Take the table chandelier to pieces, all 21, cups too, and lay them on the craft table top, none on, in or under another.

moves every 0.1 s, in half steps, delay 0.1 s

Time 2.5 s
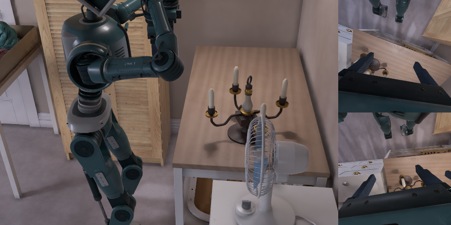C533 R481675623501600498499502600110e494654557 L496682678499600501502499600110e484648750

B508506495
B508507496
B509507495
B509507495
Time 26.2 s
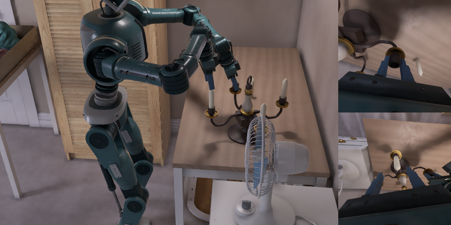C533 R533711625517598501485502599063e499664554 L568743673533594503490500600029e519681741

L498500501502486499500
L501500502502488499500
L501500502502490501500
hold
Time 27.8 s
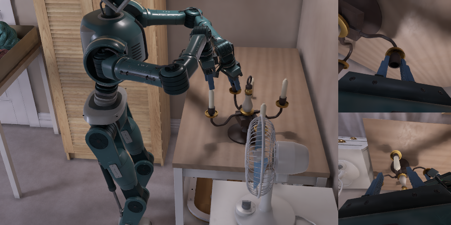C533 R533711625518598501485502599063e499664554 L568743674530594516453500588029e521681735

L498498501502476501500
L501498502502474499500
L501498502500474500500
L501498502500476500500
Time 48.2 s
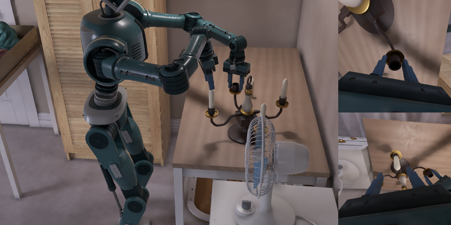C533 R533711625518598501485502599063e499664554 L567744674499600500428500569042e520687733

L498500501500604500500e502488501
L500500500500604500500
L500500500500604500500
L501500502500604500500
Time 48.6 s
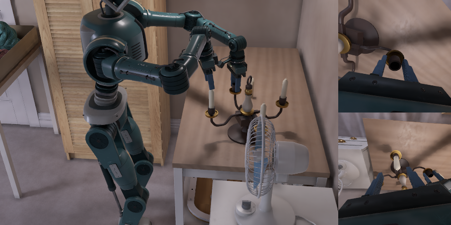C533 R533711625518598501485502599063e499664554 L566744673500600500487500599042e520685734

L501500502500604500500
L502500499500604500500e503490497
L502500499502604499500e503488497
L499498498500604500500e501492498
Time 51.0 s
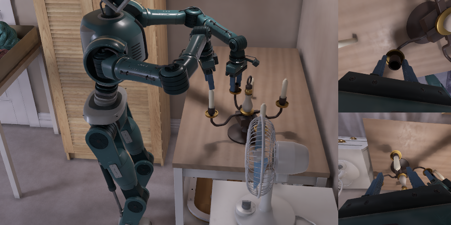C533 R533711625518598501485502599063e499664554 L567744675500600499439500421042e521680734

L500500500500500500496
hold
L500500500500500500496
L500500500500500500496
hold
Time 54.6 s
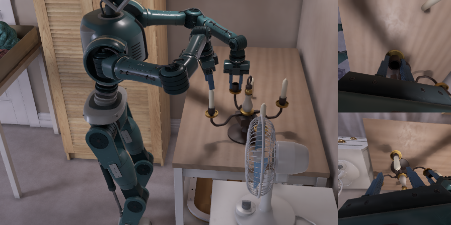C533 R533711625517598501485502599063e499664554 L566744674501600500600499501029e521682734

L500498500501396502500e499504498
L498500501500394500500e499504498
L500500500500394500500e500502500
L501498502500396500500
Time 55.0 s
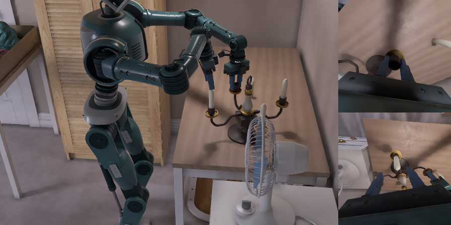C533 R533711625518598501485502599063e499664554 L566743674500600501571500570029e520683734

L501498502500394500500
L501498502502396499500
L500500500500396500500
L500500500500394500500e499502498
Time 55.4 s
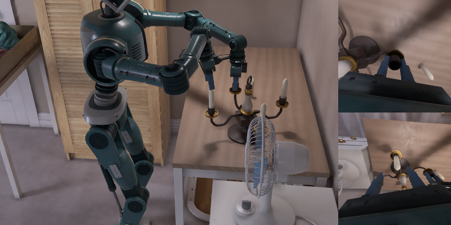C533 R533711625518598501485502599063e499664554 L566743673499600500512500599029e520685734

L500500500502394501500e499498498
L501500502502396501500
L501500502502396499500
L501500502502396499500
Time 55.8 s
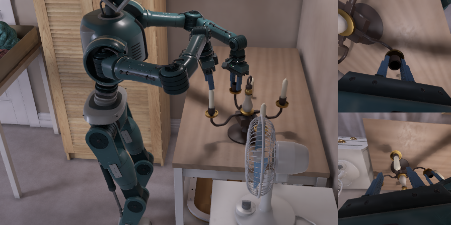C533 R533711625518598501485502599063e499664554 L567743674499600499432500573029e520686734

L498500501502398501500e499504496
L498500501502408501500e499500498
L501500502502422499500
L501500502500442500500
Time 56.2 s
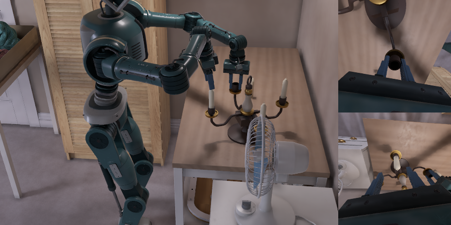C533 R533711625517598501485502599063e499664554 L567744674499600499401500511029e520687734

L501498502500462500500
L500498500500482500500
hold
hold
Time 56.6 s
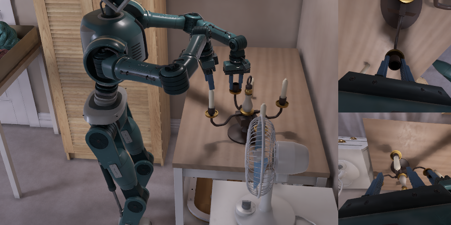C533 R533711625517598501485502599063e499664554 L567744674500600499401499488029e520688734

L500500500500500500515
L500504500500500500513
hold
hold
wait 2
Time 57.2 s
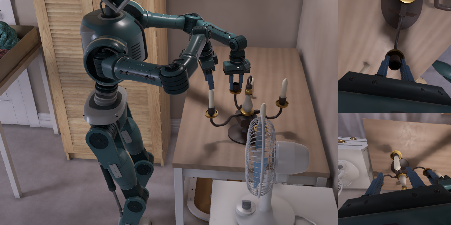C533 R533711625518598501485502599063e499664554 L567744674500600499401499487038e520688734

hold
hold
L500500500502516499500
L500500500502536499500
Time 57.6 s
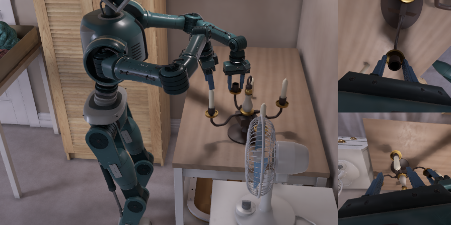C533 R533711625518598501485502599063e499664554 L567744674500600499401499489042e520688733

L500498500500562500500
L500498500498582501500e501490502
L500500500500596500500e502488501
L500502500500602500500e502490499
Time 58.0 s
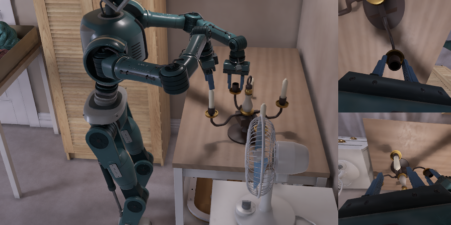C533 R533711626518598501485502599063e499664554 L567744674499600499411500546042e520686733

L500502500500604500500e502494499
L500498500500606500500e501492502
L498500501500604500500e502494499
L500500500500604500500e502494499
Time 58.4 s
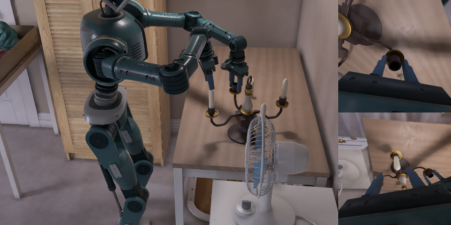C533 R533711625517598501485502599063e499664554 L567744674499600500459500591042e520685734

L500500500500604500500e502494499
L500500500500606500500e502494499
L500498500500606500500
L501500502500604500500
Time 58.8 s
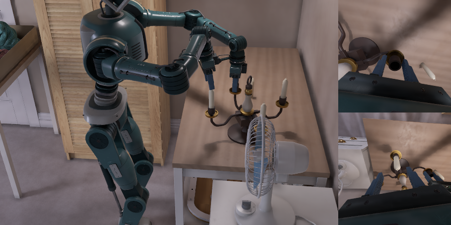C533 R533711625518598501485502599063e499664554 L566744673500600501543500590042e520684734

L501500502500604500500
L500500500500604500500
L500500500500606500500e503490497
L500500500500606500500
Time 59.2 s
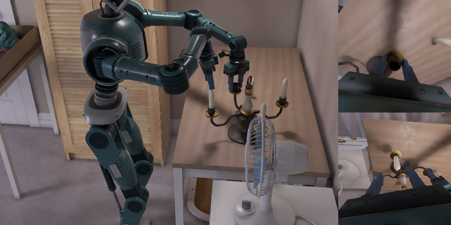C533 R533711625518598501485502599063e499664554 L565744674500600501590500544042e520684734

L500498500500604500500
L500500500500604500500
L500500500500604500500
L500500500500606500500e502492499
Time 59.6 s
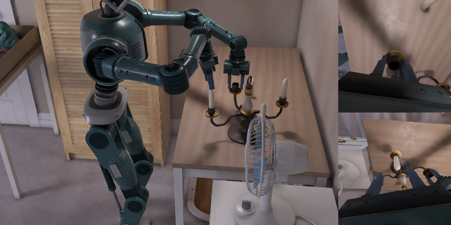C533 R533711625518598501485502599063e499664554 L566744675500600500591500460042e521683734

L500500500500604500500e502490499
L502500499499604498500e502492499
L502500499499604498500
L500500500500604500500
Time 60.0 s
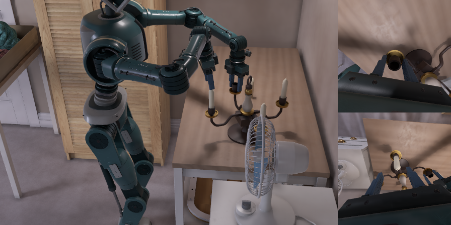C533 R533711625518598501485502599063e499664554 L566744675501600500538499407042e521681734

L500500500500604500500
L500500500500604500500
L500500500500592500500e500492500
L500500500500578500500
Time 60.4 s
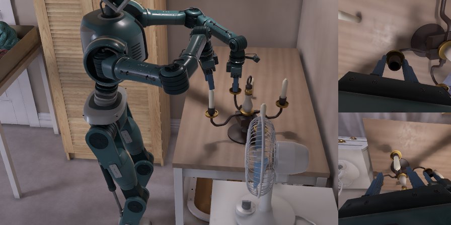C533 R533711625517598501485502599063e499664554 L567744675500600499465499406042e521681734

L500500500500556500500
L498502501500538500500
L500500500500518500500
L500500500500506500500
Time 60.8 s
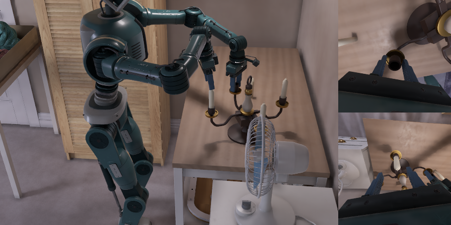C533 R533711625517598501485502599063e499664554 L567744675500600499439499420042e521680734

hold
hold
L500500500500498500496
hold
L500500500500500500496
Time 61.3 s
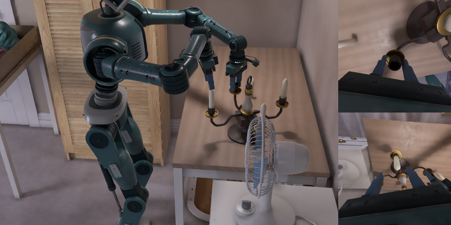C533 R533711625518598501485502599063e499664554 L567744675500600499439499421038e521680734

L500500500500500500496
hold
L500500500500500500496
hold
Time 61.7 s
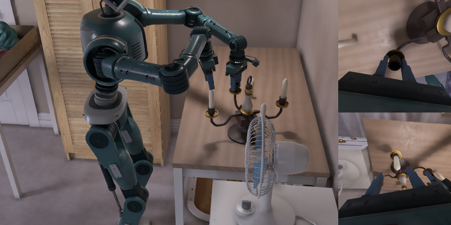C533 R533711625518598501485502599063e499664554 L567744675500600499439499421031e521680734

L500500500500500500496
hold
L500500500500500500496
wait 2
L500496500
L500492500
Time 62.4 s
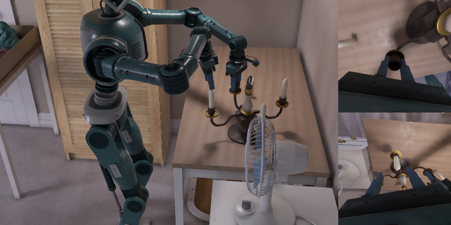C533 R533711625518598501485502599063e499664554 L567744675500600499439499421029e521681734

hold
hold
hold
L501496502500482500500
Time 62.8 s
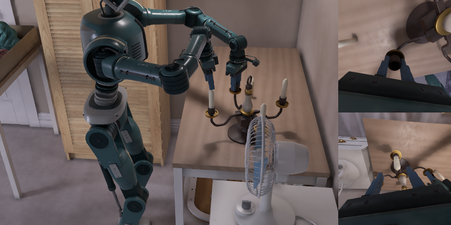C533 R533711625517598501485502599063e499664554 L567743675500600499439499421029e521680733

L501496502500462500500
L501498502499438498500
L501498502499418498500e501498502
L501498502500404500500e501496502
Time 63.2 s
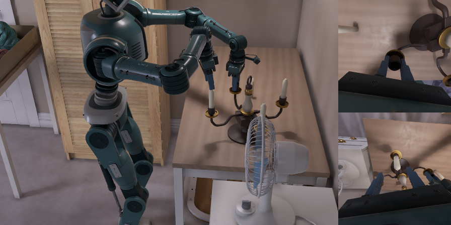C533 R533711625517598501485502599063e499664554 L567744675501600499476499403029e521681734

L501496502500398500500e500498500
L498496501500396500500e500502500
L501498502500396500500
L501500502500394500500
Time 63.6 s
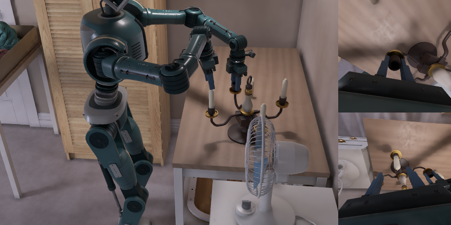C533 R533711625518598501485502599063e499664554 L566743675501600500541499409029e521681733

L501498502502394499500
L499498502502396499500e500498500
L499498502500396500500e502496499
L499498502501394502500
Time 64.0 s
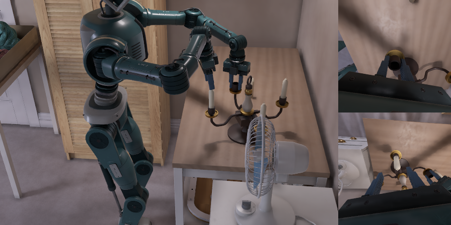C533 R533711625518598501485502599063e499664554 L566743674501600500596499473029e521682734

L499498502501396502500
L501498502502396499500
L501500502502396499500e499500498
L501500502501396502500e501498498
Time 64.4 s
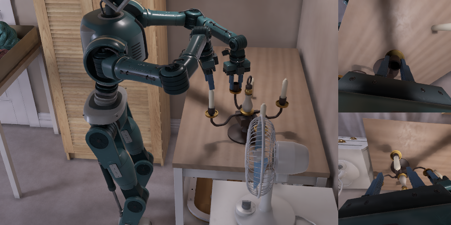C533 R533711625518598501485502599063e499664554 L566743674500600500589499546029e520683734

L501500502501394502500
L501500502502394499500
L498498501502396499500
L498500501500396500500
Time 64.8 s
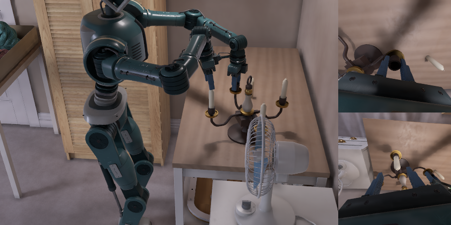C533 R533711625518598501485502599063e499664554 L566743673500600500531500595029e520684734

L501500502501394502500e499500498
L501500502501396502500e501498498
L501498502502396501500e499502498
L498498501502394499500e499506498
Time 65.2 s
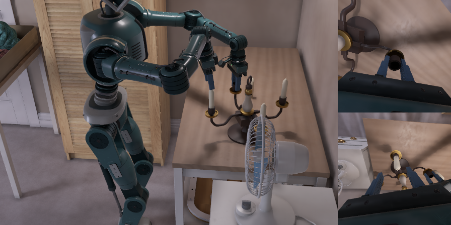C533 R533711625517598501485502599063e499664554 L567743673499600499456500590029e520685734

L500498500502394499500e499504498
L501500502500396500500e500504500
L501498502500398500500
L501498502502406499500
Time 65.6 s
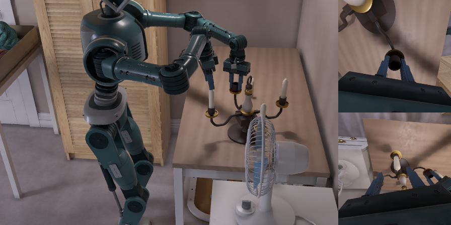C533 R533711625517598501485502599063e499664554 L567743674499600499406500534029e520686734

L499498502502420499500
L499498502500444500500
L499500502500464500500
L501498502502482499500
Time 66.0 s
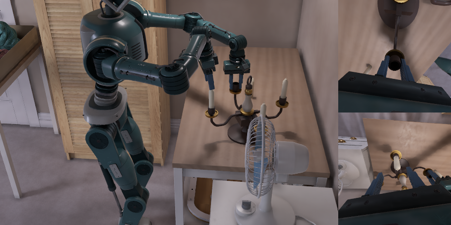C533 R533711625517598501485502599063e499664554 L567743674500600498400500490029e520688734

hold
hold
L501498502500500500500
L501500502500500500514
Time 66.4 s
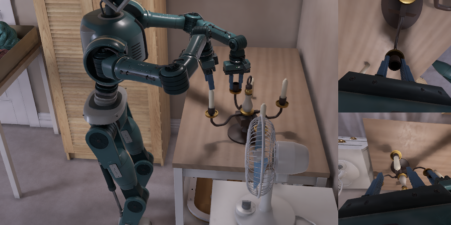C533 R533711625517598501485502599063e499664554 L567743674500600499401500487029e520688733

L501502502500500500513
L500504500
hold
hold
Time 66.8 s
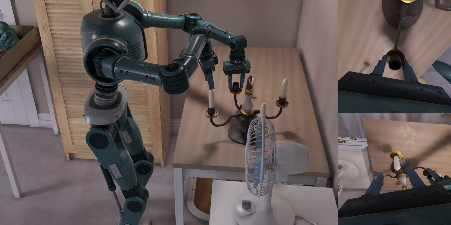C533 R533711625518598501485502599063e499664554 L567744675500600499401500487042e520688734

hold
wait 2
L500500500500518500500
L500500500500538500500
L500500500500562500500e502488499
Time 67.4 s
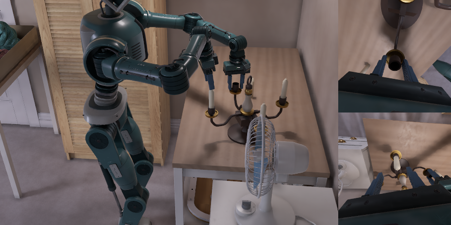C533 R533711625518598501485502599063e499664554 L567744674500600499400500496042e520688733

L500500500500582500500e504486499
L500500500500596500500e502490501
L499502502500600500500e502496499
L500498500500604500500e500494500
